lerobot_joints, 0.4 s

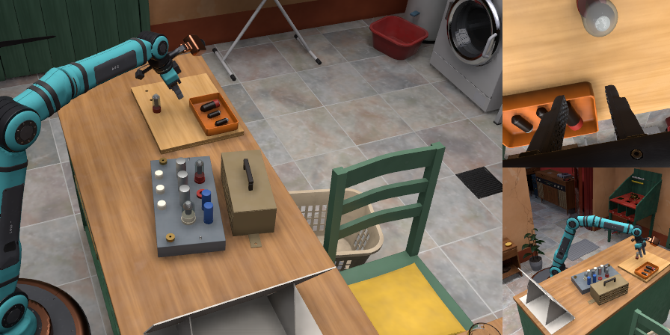R joints -20 15 82 -9 62 31, 853 249 105, 37 -1 -93, 14 99 4, 42. Base. Camera -6 -1228 1312, 47 57 -67, 80 -60 5
{"j1.pos": -19.6, "j2.pos": 15.2, "j3.pos": 82.2, "j4.pos": -8.7, "j5.pos": 62.3, "j6.pos": 30.9, "grip.pos": 38, "forward.pos": 0.0, "left.pos": 0.0, "turn_left.pos": 0.0}

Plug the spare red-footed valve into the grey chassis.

{"j1.pos": -21.7, "j2.pos": 18.1, "j3.pos": 75.2, "j4.pos": -0.2, "j5.pos": 85.9, "j6.pos": 34.9, "grip.pos": 38, "forward.pos": 0.1, "left.pos": 0.1, "turn_left.pos": 0.0}
